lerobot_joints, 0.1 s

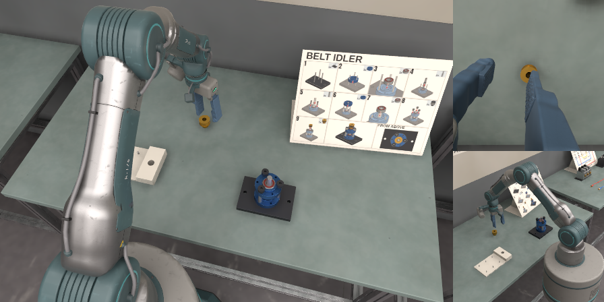R joints -3 48 88 0 45 20, 646 30 97, -1 -1 -100, 29 96 -1, 50. Torso joints 268. Base. Camera -23 -268 938, 53 18 -83, 27 -96 -3
{"j1.pos": -2.9, "j2.pos": 47.6, "j3.pos": 88.1, "j4.pos": -0.4, "j5.pos": 44.9, "j6.pos": 20.0, "grip.pos": 56, "t1.pos": 268.0, "forward.pos": 0.0, "left.pos": 0.0, "turn_left.pos": 0.0}

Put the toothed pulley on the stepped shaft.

{"j1.pos": -4.6, "j2.pos": 51.8, "j3.pos": 83.3, "j4.pos": -0.2, "j5.pos": 44.9, "j6.pos": 21.4, "grip.pos": 56, "t1.pos": 268.0, "forward.pos": 0.0, "left.pos": 0.0, "turn_left.pos": 0.0}
